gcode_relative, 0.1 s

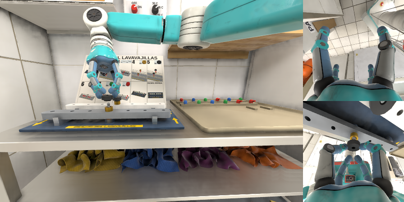R 450 -107 99, -40 6 -91, -73 -62 29, 26, tips 0 -26 123, 27 0 123, 0 13 118, -14 0 118. L 295 341 127, -1 0 -100, 0 -100 0, 126, tips 0 73 123, 73 0 123, 0 -73 123, -73 0 123. Base. Head -34 12. Camera 155 -52 132, 81 -55 -20, -56 -83 0

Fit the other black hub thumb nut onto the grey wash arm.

T1 G91 G1 X0.0 Y-0.4 Z-0.5 A-0.2 B0.2 C0.0 S10.8
